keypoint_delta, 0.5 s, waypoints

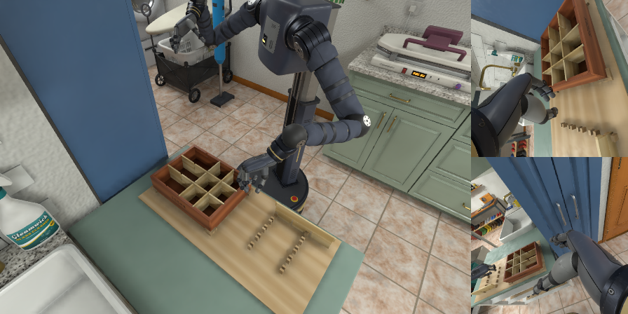R -181 404 1056, 36 53 -77, -93 13 -34, 96, tips 15 -12 123, 21 106 124, 4 106 125, -13 107 122, -28 104 102. L 63 662 523, -8 90 -43, 98 -1 -20, 20, tips 15 -29 125, 24 -64 126, 6 -64 125, -10 -40 66, -21 -39 60. Base. Camera 809, 1 70 71, 100 -1 0

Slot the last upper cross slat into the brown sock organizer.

R500500500 L586501450559500529564500482t500500500i500500500m500500500r500500500l500500500 B500500500
